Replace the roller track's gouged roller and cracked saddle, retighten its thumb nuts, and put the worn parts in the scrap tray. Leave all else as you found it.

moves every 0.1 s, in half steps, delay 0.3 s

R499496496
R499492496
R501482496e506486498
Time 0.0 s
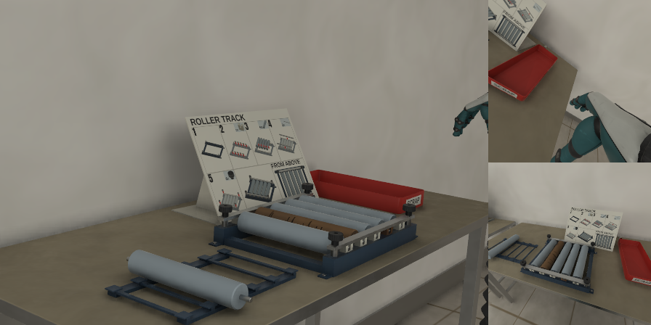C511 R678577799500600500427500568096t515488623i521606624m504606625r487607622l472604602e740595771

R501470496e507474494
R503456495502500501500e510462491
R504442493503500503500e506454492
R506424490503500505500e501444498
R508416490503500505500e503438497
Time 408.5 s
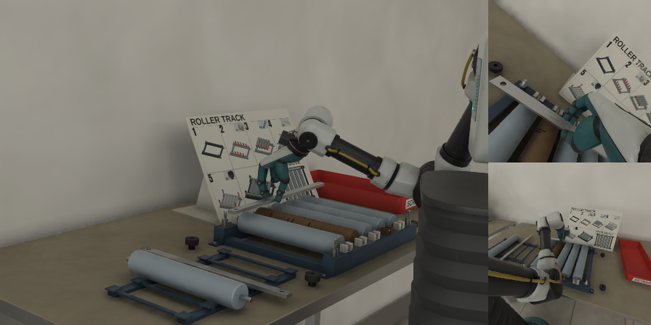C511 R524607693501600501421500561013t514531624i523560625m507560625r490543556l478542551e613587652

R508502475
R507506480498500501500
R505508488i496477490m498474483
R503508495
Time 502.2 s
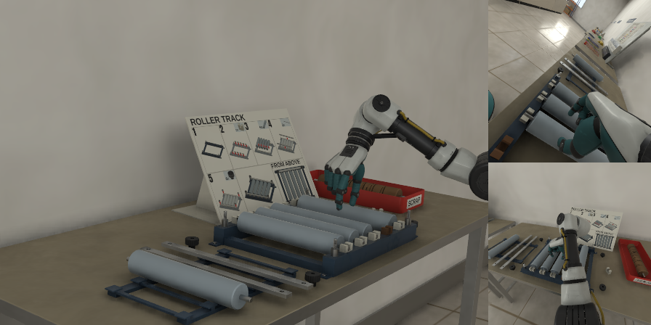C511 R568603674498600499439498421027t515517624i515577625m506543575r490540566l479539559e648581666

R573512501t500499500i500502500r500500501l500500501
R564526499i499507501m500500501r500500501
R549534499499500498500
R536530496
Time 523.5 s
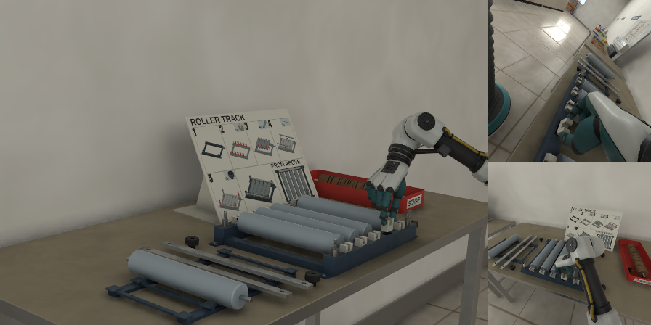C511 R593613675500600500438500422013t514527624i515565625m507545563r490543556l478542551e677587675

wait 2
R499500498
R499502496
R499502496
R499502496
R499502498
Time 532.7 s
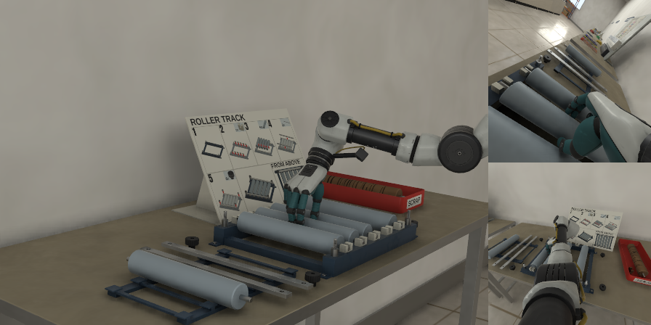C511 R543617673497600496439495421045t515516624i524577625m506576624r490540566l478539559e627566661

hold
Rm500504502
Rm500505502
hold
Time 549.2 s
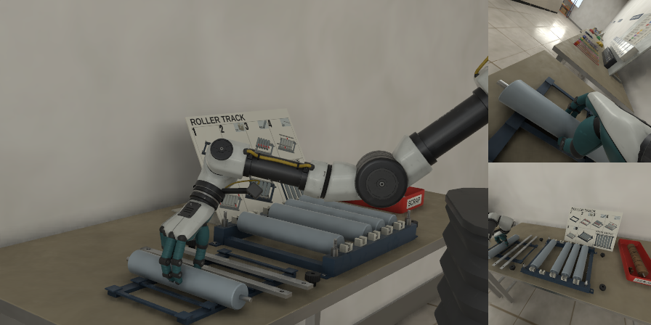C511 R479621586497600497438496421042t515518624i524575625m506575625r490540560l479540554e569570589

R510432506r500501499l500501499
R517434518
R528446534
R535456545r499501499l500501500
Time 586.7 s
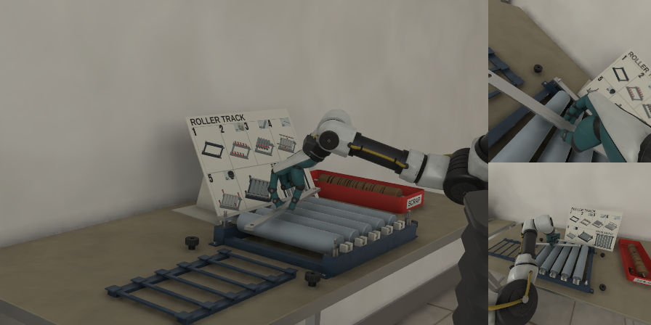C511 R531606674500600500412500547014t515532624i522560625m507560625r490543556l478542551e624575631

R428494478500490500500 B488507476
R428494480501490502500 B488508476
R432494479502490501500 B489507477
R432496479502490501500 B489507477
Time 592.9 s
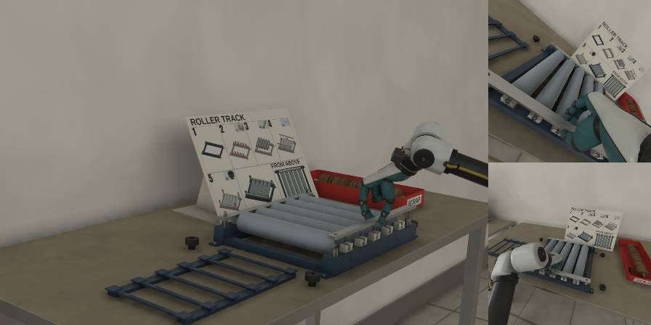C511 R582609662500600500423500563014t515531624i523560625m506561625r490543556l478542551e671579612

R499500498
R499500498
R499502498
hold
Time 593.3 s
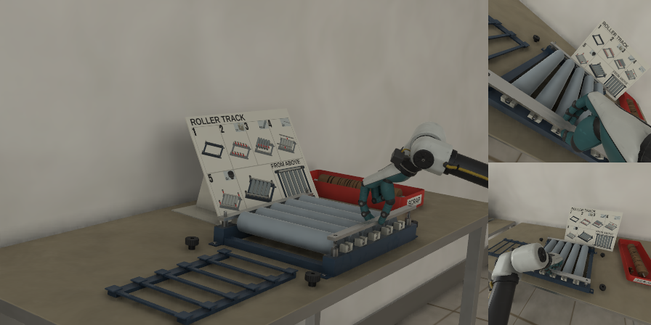C511 R582609662500600500423500563014t515531624i523560625m506561625r490543556l478542551e671580612

hold
hold
hold
R501496498
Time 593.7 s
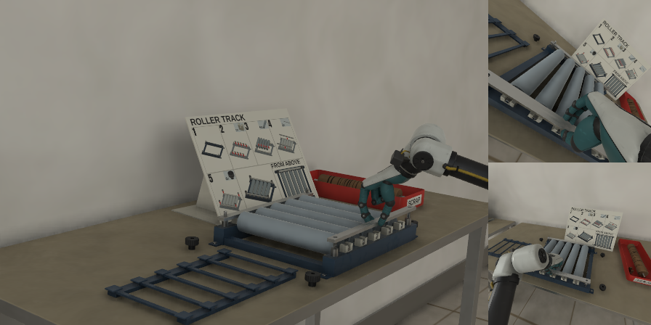C511 R582610662500600500423500563014t515531624i523560625m506561625r490543556l478542551e671580611

hold
hold
R499496498
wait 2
R499496498
R499498498498500501500
hold
R500498500498498501500
hold
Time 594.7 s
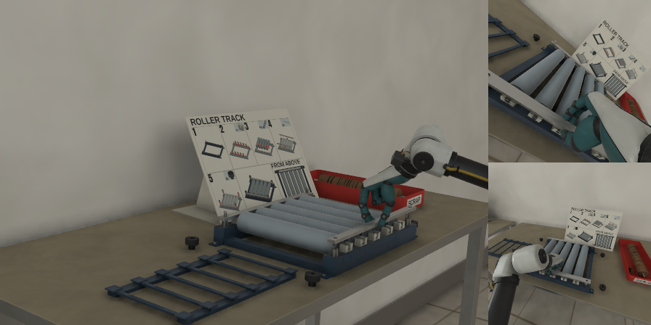C511 R582610662500600500423500563014t515531624i523560625m506561625r490543556l478542551e671580611

hold
hold
hold
hold
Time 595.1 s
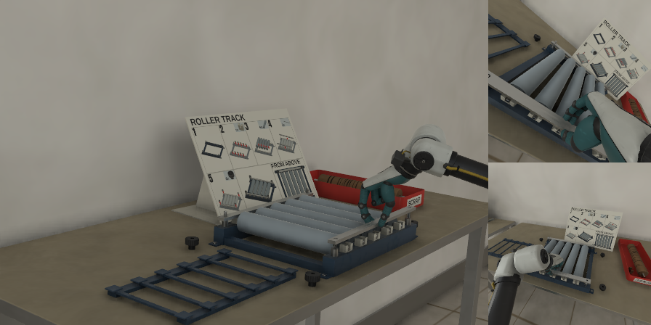C511 R582611663500600499422500563014t515531624i523560625m506560625r490543556l478542551e672579612

R501496498
hold
hold
R501496496499502502500t505530488i497481491m499485492
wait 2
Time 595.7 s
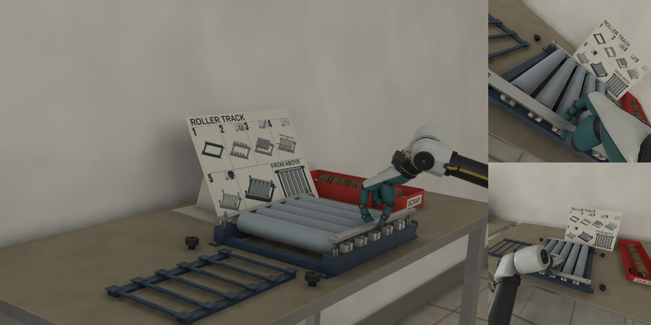C511 R582611663500600499422500563014t515531624i523560625m506560625r490543556l478542551e672579612

hold
hold
hold
hold
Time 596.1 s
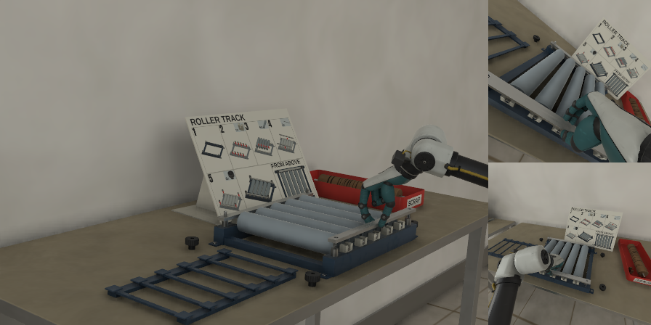C511 R582611663499600498423500563014t514531624i523559625m506560625r490543556l478542551e673579612

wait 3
R503494495
hold
hold
R503494495
hold
hold
Rt502516495i499490497m500493497
R501492496t500499500i500499500m500499500
R501490496t500498500i500502500m500502500
R501490496t500496500i499504500m500503500
Rt500492500i500509500m500509500r500499502l500499502
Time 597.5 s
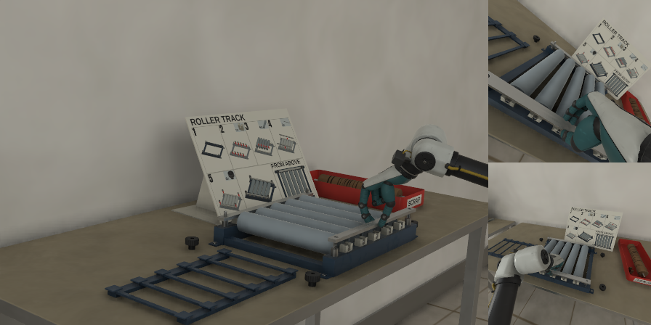C511 R582611662498600498423500563014t514531624i523560625m506560625r490543556l478542551e673579612

R501494498t500493500i500509500r500498504l500499504
R500490500t501496500i501505500r500499503l500499503
R499482498r500499506l501498503
R497472497501498498500r500499505l501498503
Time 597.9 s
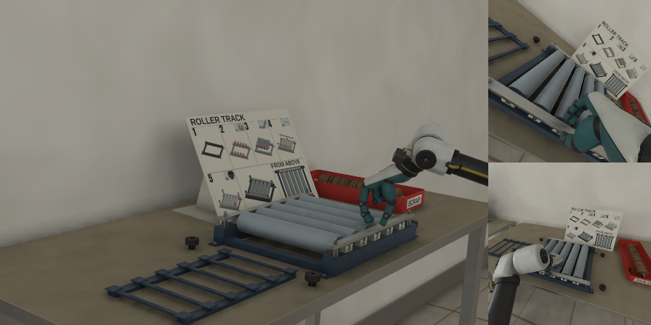C511 R583609662498600498423500563024t514526624i523565625m506565625r490543557l478541552e673579613

R496464493t500501500r500499505l501499503
R490462486502494499500r500500502
R486464479502488499500r500500501l500500502
R483468476502486499500r500500501
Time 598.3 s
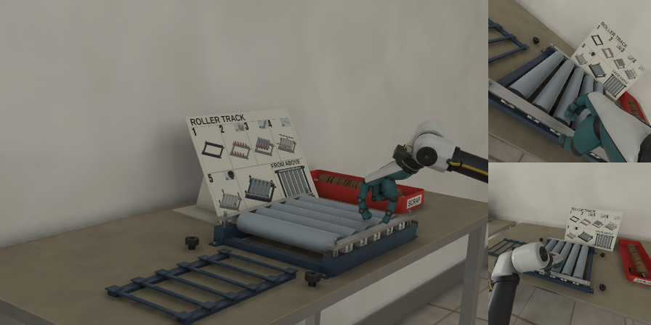C511 R583607662499600499423500563033t515522624i524570625m506571626r490541563l479539556e673578614

R483472474500486500500l500500501
R486476477500488500500
R489480482500490500500
R495488489
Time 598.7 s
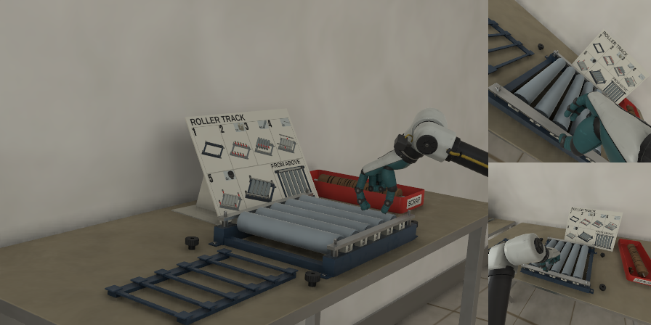C511 R581601659500600500419500558032t515523624i524570625m506571626r490540566l479538559e671577615

hold
hold
hold
R490496486500488500500t500492500i500509500m500508500
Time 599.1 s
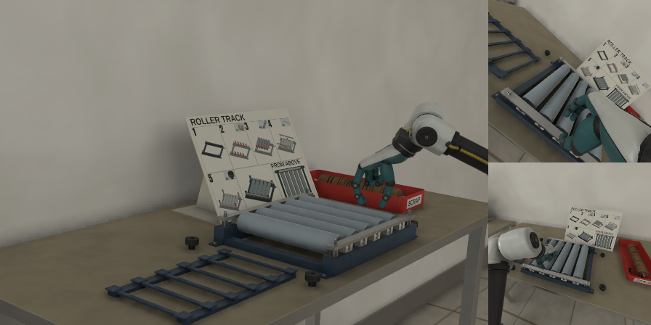C511 R579597656500600500415500553032t515523624i524570625m506571626r490540566l479539559e669577615

R478496471500472500500
R462496450500454500500t500493500
R454498438500442500500i500502500
R450498430500436500500
R450498430500434500500
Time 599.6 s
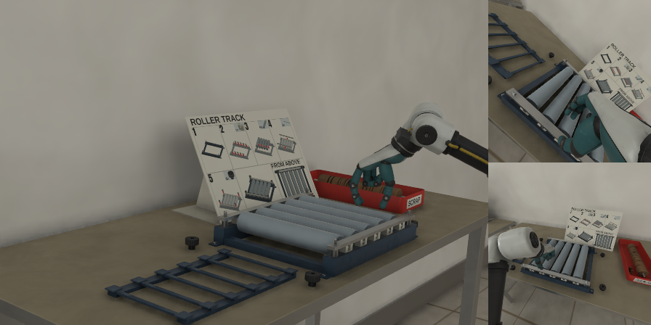C511 R577597654500600500411500546044t515518624i524577625m506577626r490540566l479539559e668578615

R450496430500434500500
R450496429500434500500
R447496427500434500500
R448496429500434500500
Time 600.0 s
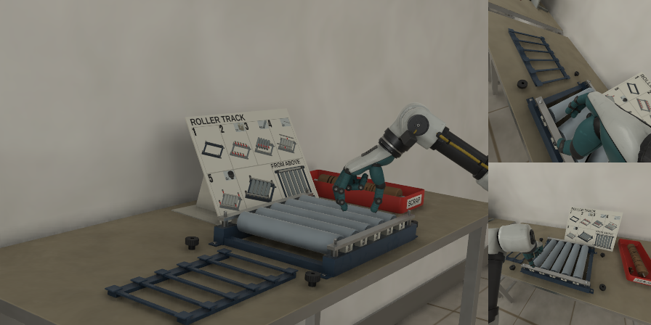C511 R568597642500600500400500508049t515515624i524579625m506579626r490540566l479539559e658581611

R450498429500434500500
R452502430500434500500
R450516429500436500500
R450528429500438500500
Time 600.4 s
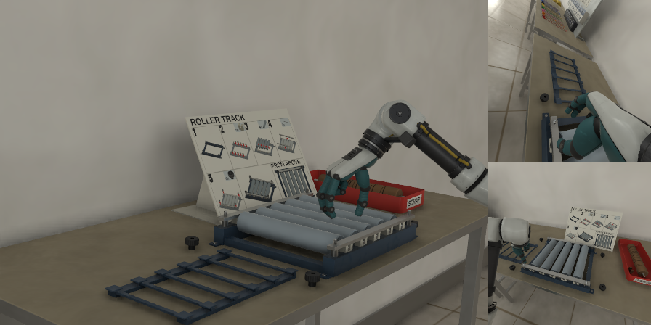C511 R558597629500600500406500465049t515515624i524579625m506579626r490540566l479539559e642583604

R453542432500442500500
R459550439500444500500
R474554457500456500500
R487548476501470502500
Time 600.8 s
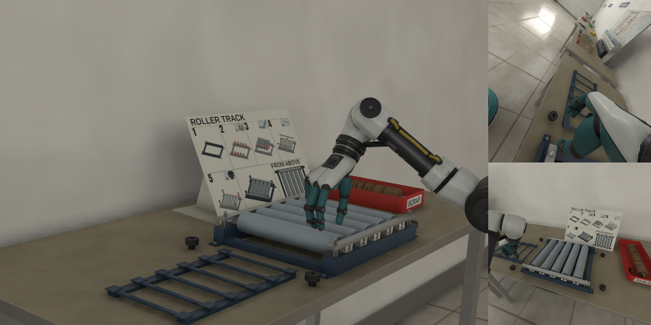C511 R548601616500600500429500430049t515515624i524579625m506579626r490540566l479539559e625581595

R497528490501484502500
hold
R501498498
hold
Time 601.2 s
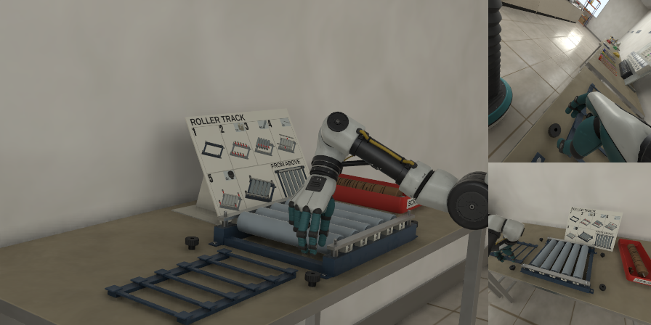C511 R542611607501600500453500412049t515515624i524579625m506579626r490540566l479539559e615578589

hold
R499512498
R499528498
R499538498
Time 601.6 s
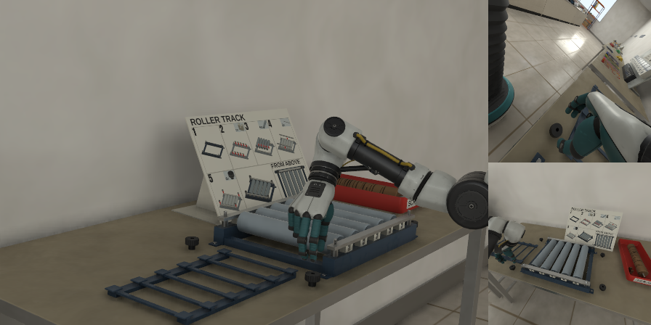C511 R542612607500600500456500410049t515515624i524579625m506579626r490540566l479539559e615578588

R501538498
R501534498
R501532498
R501524496
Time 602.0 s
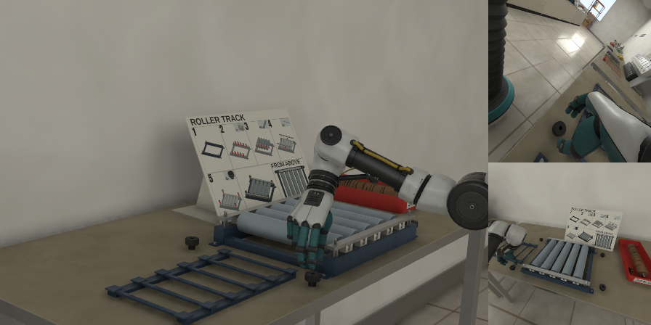C511 R542618607500600500456500410049t515515624i524579625m506579626r490540566l479539559e615578588

R501516496
R501508498
hold
hold
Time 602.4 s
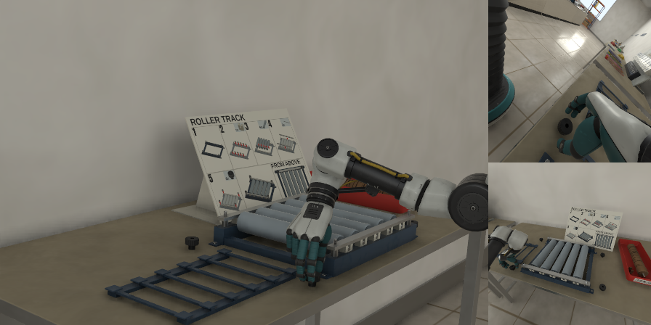C511 R542624607500600500456500410049t515515624i524579625m506579626r490540566l479539559e615579587

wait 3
Rt500506500i500495500m500495500
hold
Ri500495500m500495500
Rt500504500i500495500m500495500
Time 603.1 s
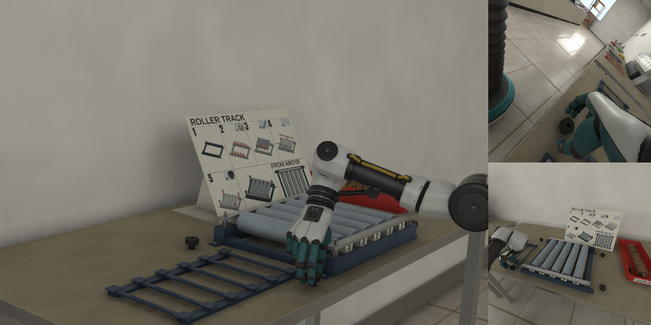C511 R542625607500600500456500410048t515515624i524579625m506579626r490540566l479539559e616579587

Rt500504500i500495500m501495500
Rt500504500i500495500m501495500
Rt500504500i500495500m500494500
Rt500504500i500495500m500494500
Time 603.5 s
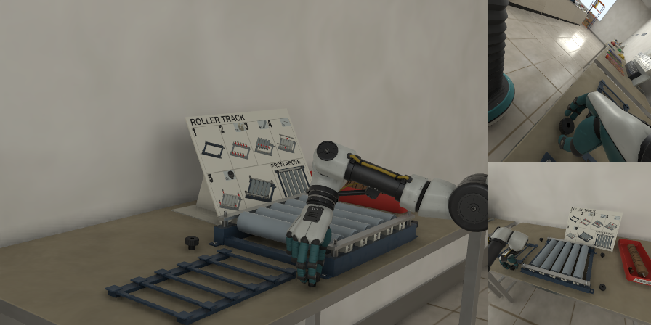C511 R542625607500600500456500410035t515522624i524572625m506572626r490540566l479539559e616579587

Rt500505500i500495500m500497500
Rt500500499i500494500m500500499
Rt501511497i499495498m500494497r500500499
Rt502521494i498492497m499489496r500500497l501501498
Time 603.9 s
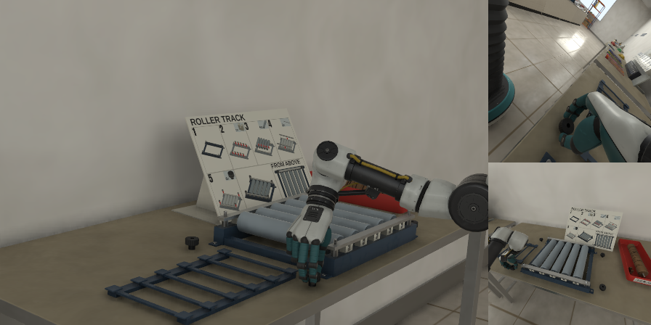C511 R542625607500600500456500410026t515524625i524566626m506566626r490540566l479539559e616579587

Rt502523494i498492497
Rt502521494r500500497l501500497
Ri499491497r500500497l500500497
Rm500490496
